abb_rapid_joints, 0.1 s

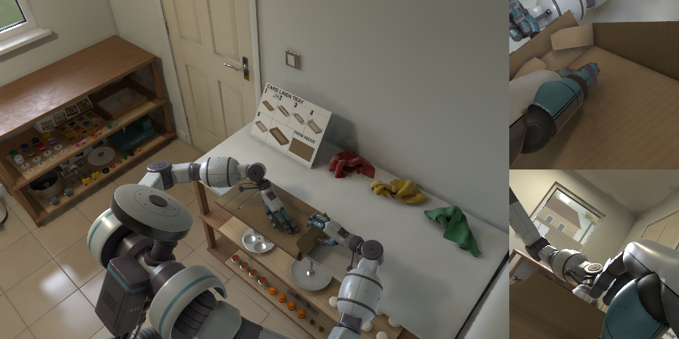R joints 71 49 -30 91 140 -74 -75, 699 -199 892, -4 76 -65, -3 65 76, 65, tips 21 16 153, 30 100 155, 6 102 155. L joints 96 41 -69 97 107 -61 -55, 699 25 762, -2 -20 -98, 12 97 -20, 36, tips 73 -128 92, 37 -177 120, 6 -191 124. Torso joints 307. Base. Camera -144 -809 2293, 47 53 -71, 71 -70 -6
T_ROB_R: MoveAbsJ [71.4,49.1,-29.8,90.7,140.0,-73.8,-75.4], vmax, fine, tool0;
T_ROB_R: g_MoveTo 65.1;
T_ROB_R: Set_thumb [21.4,15.5,153.1];
T_ROB_R: Set_index [29.7,100.2,154.8];
T_ROB_R: Set_middle [5.5,101.8,154.6];
T_ROB_L: MoveAbsJ [96.5,41.2,-69.2,96.8,106.9,-61.3,-55.1], vmax, fine, tool0;
T_ROB_L: g_MoveTo 35.8;
T_ROB_L: Set_thumb [72.9,-127.6,91.7];
T_ROB_L: Set_index [37.4,-176.8,119.8];
T_ROB_L: Set_middle [6.2,-190.9,124.2];
Set_torso [306.6];
Set_base [0.0,0.0,0.0];

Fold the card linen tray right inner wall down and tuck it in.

T_ROB_R: MoveAbsJ [71.2,49.2,-30.0,90.2,141.9,-73.7,-76.6], vmax, fine, tool0;
T_ROB_R: g_MoveTo 57.1;
T_ROB_R: Set_thumb [21.4,21.5,153.1];
T_ROB_R: Set_index [29.7,97.2,154.8];
T_ROB_R: Set_middle [5.5,99.6,154.6];
T_ROB_L: MoveAbsJ [97.8,40.7,-70.9,96.7,104.4,-62.4,-52.6], vmax, fine, tool0;
T_ROB_L: g_MoveTo 20.7;
T_ROB_L: Set_thumb [72.8,-127.6,91.8];
T_ROB_L: Set_index [37.4,-175.0,121.8];
T_ROB_L: Set_middle [5.2,-173.3,141.2];
Set_torso [305.5];
Set_base [0.0,0.1,0.0];
